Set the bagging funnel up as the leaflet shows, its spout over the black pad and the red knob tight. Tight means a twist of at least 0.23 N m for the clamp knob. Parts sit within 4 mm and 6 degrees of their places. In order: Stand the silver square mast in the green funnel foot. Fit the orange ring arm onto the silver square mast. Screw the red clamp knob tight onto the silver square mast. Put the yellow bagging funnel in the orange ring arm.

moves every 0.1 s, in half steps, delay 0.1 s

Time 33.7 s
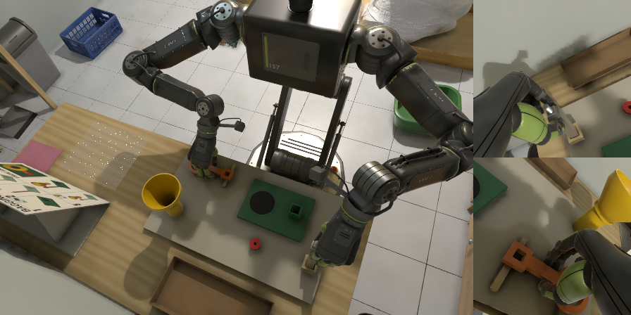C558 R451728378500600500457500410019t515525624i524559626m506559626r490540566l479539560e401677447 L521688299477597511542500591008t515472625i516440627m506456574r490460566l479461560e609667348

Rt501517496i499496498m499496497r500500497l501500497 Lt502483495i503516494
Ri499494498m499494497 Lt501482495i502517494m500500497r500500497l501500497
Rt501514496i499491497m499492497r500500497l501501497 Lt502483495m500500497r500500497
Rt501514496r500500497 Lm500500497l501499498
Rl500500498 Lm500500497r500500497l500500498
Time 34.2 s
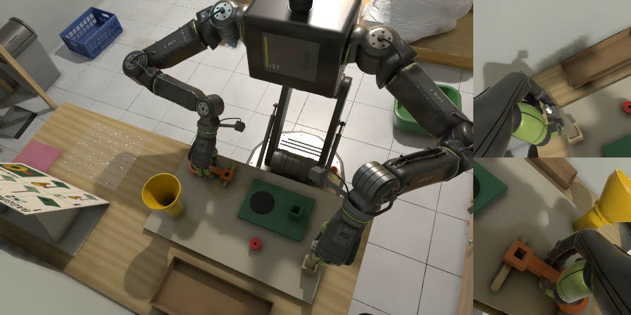C558 R451728378500600500457500410015t515529624i524559625m506559625r490540563l479539557e401677447 L521689299477597511542500591007t515471624i516441626m506456570r490460562l479461556e609667348

Rr500500497l500500498
Lm500500497r500500497l500500498
R499494502r500500497l500501498 L501494503
R499480502 L501482503m500500497r500499498l500499498
R501462503 L501466503
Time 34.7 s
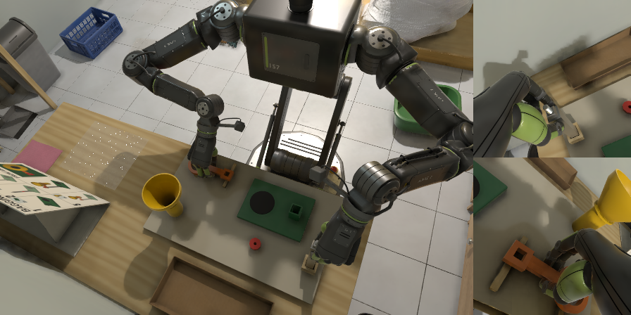C558 R451726378500600500457500410015t515529624i524559625m506559625r491540558l479540553e401676447 L521688299477597511542500591007t515471624i516442626m506456565r491460558l479460553e609667348

R501444503t501515496r499501498l500501498 L499446502
R501430503 L500432504m500499498r499499499l500499499
R501420503 L499430515
R501416503r500502499 L496438531
R501422503 L491458556r500498499l500499499
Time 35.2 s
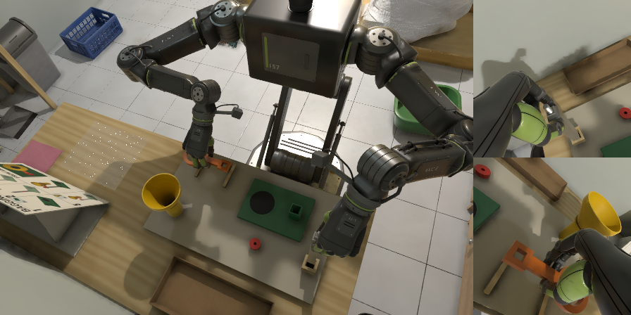C558 R451711378500600500457500410015t515528624i524559625m506559625r490541556l478541551e400670445 L521674301477597511542500591008t515471624i516442626m507455563r490459557l478459551e606662347

R501436503 L488480576
R501464503 L484494588
L484498592500502500500
L484500590e500492500
L486500584
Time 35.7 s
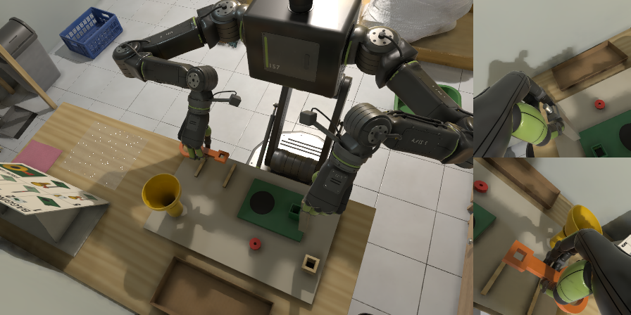C558 R451700378500600500457500410015t515528624i524558625m506559625r490542556l478541551e399664443 L517670322476597510543501590008t515471624i516442626m507455563r490457556l478458550e607660347

L488498572
L492498554
L497498530
L499498511
hold
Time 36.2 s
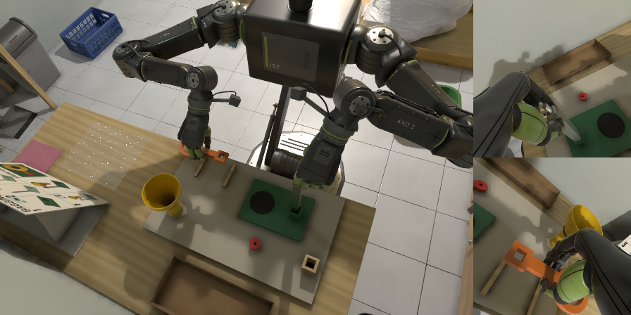C558 R451700378500600500457500410015t515528624i524558625m506559625r490542556l478541551e399664443 L515671336477597511543500590008t515471624i516441626m507455563r490457556l478458550e606659346

hold
hold
L499504502500498500500
L498512499500496500500
L498520499
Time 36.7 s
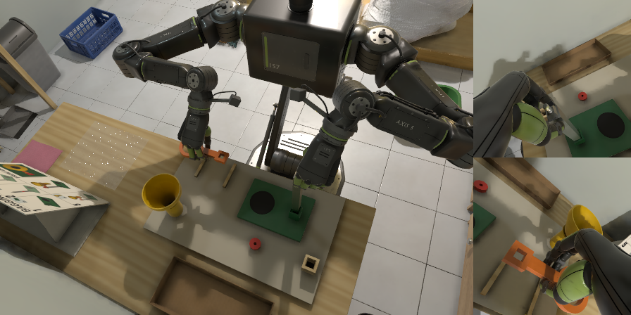C558 R451700378500600500457500410015t515528624i524558625m506559625r490542556l478541551e399664443 L515672336477597511542500591008t515471624i516441626m507455563r490457556l478458550e606659346

L500524500
L501526503
L501526503
L501526503
L501526503
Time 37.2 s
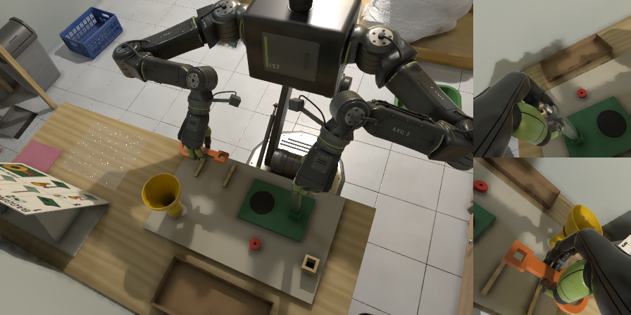C558 R451700378500600500457500410015t515528624i524558625m506559625r490542556l478541551e399664443 L514679335476597511541500591008t515471624i516441626m507455563r490457556l478458550e607663347

L501526503
L501522503
L501512503
hold
hold
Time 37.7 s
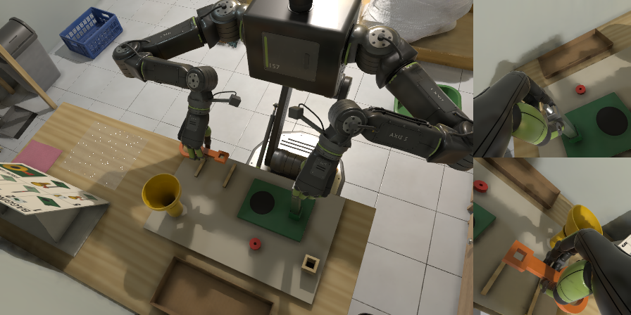C558 R451700378500600500457500410015t515528624i524558625m506559625r490542556l478541551e399664443 L514685335476597511541500591008t515471624i516441626m507455563r490457556l478458550e609666348

hold
L499498502t501491498i501509497
Lt500499500i500501500
Lt500502500i500498500
Lt500504500i499496500
L502498501t500510500i499487499m500500502r500501502l500501501
Lt501519499i500477498m500499504r500503503l501502505
Lt500512500i500482499m500501505r500502506l500502504
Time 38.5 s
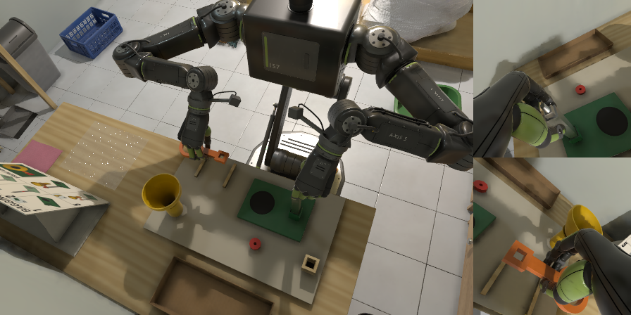C558 R451700378500600500457500410015t515528624i524558625m506559625r490542556l478541551e399664443 L514685335477597511541500591019t515478625i515433626m507455564r490458557l478459551e608666348

Lt500506500i500491500m500502508r500501504l501502504
Lm500502507l500501504
Lr500499504
L501486503m500500503l500499503
L501464503l501500502
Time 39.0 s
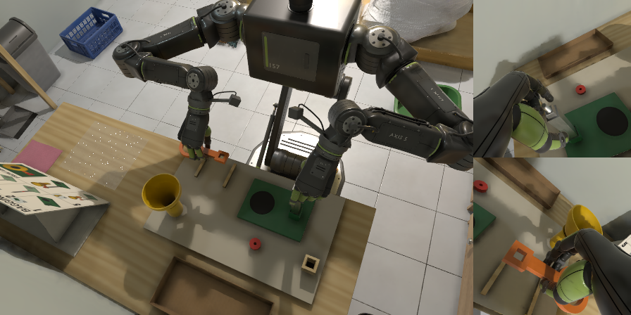C558 R451700378500600500457500410015t515528624i524558625m506559625r490542556l478541551e399664443 L514685335477597511541500591034t515487625i515419625m507457573r490459563l478461558e608666348

L499444502497498501500r500500502
L499432502498496499500r500501501
L496440500501492498500
L489458495501484498500e463470484
L485480490502474496500e459474485
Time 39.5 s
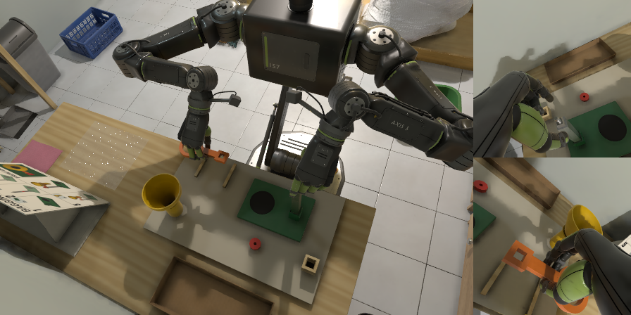C558 R451700378500600500457500410015t515528624i524558625m506559625r490542556l478541551e399664443 L513671335476597509537500593034t515487625i515420625m507457574r490460566l479461559e604660345

L480492490503468495500
L478500490503466495500e451478486
Rt500516496m500494498 L477506489503466495500e454470489
L478506490503466495500e455468492
L478506490501464494500e454462494
